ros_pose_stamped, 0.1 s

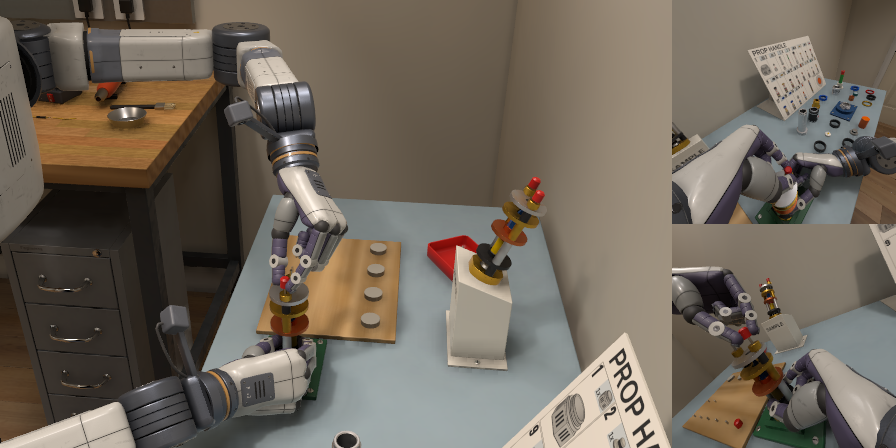R 539 -107 864, 5 93 -36, 99 -1 12, 8, tips 22 30 124, 17 63 125, 6 43 72, -10 40 65, -21 39 58. L 540 -116 977, -29 -44 -85, -84 55 0, 0, tips 15 -35 124, 16 -57 126, 7 -44 65, -10 -42 58, -22 -41 52. Base. Camera 677 -840 1475, -9 86 -50, 99 11 1
right_pose: {position: {x: 0.5393, y: -0.1072, z: 0.8642}, orientation: {x: -0.561, y: -0.603, z: -0.437, w: 0.361}}
right_gripper: {position: 0.0078}
right_thumb: {thumb_x: 0.0217, thumb_y: 0.0302, thumb_z: 0.1238}
right_index: {index_x: 0.0170, index_y: 0.0627, index_z: 0.1249}
right_middle: {middle_x: 0.0058, middle_y: 0.0434, middle_z: 0.0721}
right_ring: {ring_x: -0.0102, ring_y: 0.0401, ring_z: 0.0646}
right_little: {little_x: -0.0210, little_y: 0.0389, little_z: 0.0581}
left_pose: {position: {x: 0.5403, y: -0.1162, z: 0.9768}, orientation: {x: 0.459, y: -0.846, z: 0.128, w: 0.239}}
left_gripper: {position: 0.0003}
left_thumb: {thumb_x: 0.0150, thumb_y: -0.0352, thumb_z: 0.1244}
left_index: {index_x: 0.0159, index_y: -0.0567, index_z: 0.1260}
left_middle: {middle_x: 0.0067, middle_y: -0.0443, middle_z: 0.0647}
left_ring: {ring_x: -0.0103, ring_y: -0.0417, ring_z: 0.0575}
left_little: {little_x: -0.0217, little_y: -0.0414, little_z: 0.0522}
base: {forward: 0.0000, left: 0.0000, turn_left: 0.000}

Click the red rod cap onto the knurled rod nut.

right_pose: {position: {x: 0.5385, y: -0.1064, z: 0.8509}, orientation: {x: -0.566, y: -0.604, z: -0.426, w: 0.364}}
right_gripper: {position: 0.0083}
right_thumb: {thumb_x: 0.0148, thumb_y: 0.0296, thumb_z: 0.1239}
right_index: {index_x: 0.0150, index_y: 0.0634, index_z: 0.1251}
right_middle: {middle_x: 0.0062, middle_y: 0.0434, middle_z: 0.0719}
right_ring: {ring_x: -0.0103, ring_y: 0.0402, ring_z: 0.0643}
right_little: {little_x: -0.0210, little_y: 0.0393, little_z: 0.0576}
left_pose: {position: {x: 0.5420, y: -0.1166, z: 0.9733}, orientation: {x: 0.456, y: -0.839, z: 0.138, w: 0.263}}
left_gripper: {position: 0.0005}
left_thumb: {thumb_x: 0.0160, thumb_y: -0.0444, thumb_z: 0.1217}
left_index: {index_x: 0.0179, index_y: -0.0481, index_z: 0.1226}
left_middle: {middle_x: 0.0066, middle_y: -0.0442, middle_z: 0.0644}
left_ring: {ring_x: -0.0105, ring_y: -0.0419, ring_z: 0.0574}
left_little: {little_x: -0.0210, little_y: -0.0407, little_z: 0.0529}
base: {forward: -0.0001, left: 0.0000, turn_left: 0.000}
